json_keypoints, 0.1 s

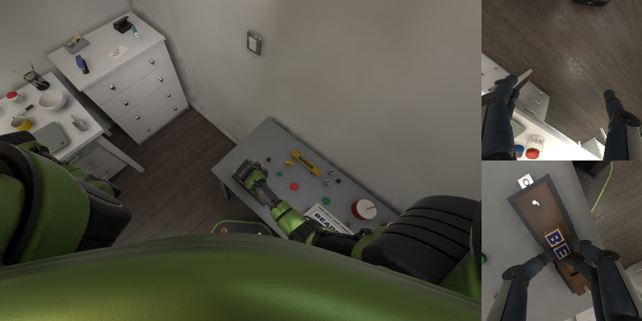R 364 -46 63, -12 8 -99, -47 88 12, 8, tips 0 -15 145, 12 16 147, -12 5 145. L 251 741 262, 0 0 -100, -100 0 0, 126, tips 0 75 145, 12 -74 147, -12 -74 147. Base. Camera 90 8 1029, 39 3 -92, 8 -100 0
{"right": {"points": [378.1, -55.2, 181.5, 370.4, -58.5, 60.9, 357.1, -33.6, 64.4], "thumb": [0.0, -15.4, 145.0], "index": [11.5, 15.5, 146.9], "middle": [-11.5, 4.7, 144.9]}, "left": {"points": [251.0, 741.7, 382.0, 177.7, 741.4, 262.1, 323.8, 741.4, 261.8], "thumb": [0.0, 75.2, 145.4], "index": [11.5, -74.1, 146.5], "middle": [-11.5, -74.1, 146.5]}, "base": [0.0, 0.0, 0.000]}

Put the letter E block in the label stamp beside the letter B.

{"right": {"points": [378.2, -55.3, 181.0, 368.4, -54.9, 61.0, 359.0, -37.4, 63.4], "thumb": [0.0, -11.3, 143.9], "index": [11.5, 9.2, 144.6], "middle": [-11.5, 4.4, 144.7]}, "left": {"points": [250.8, 741.8, 382.2, 177.7, 741.7, 262.3, 323.8, 741.7, 262.2]}}
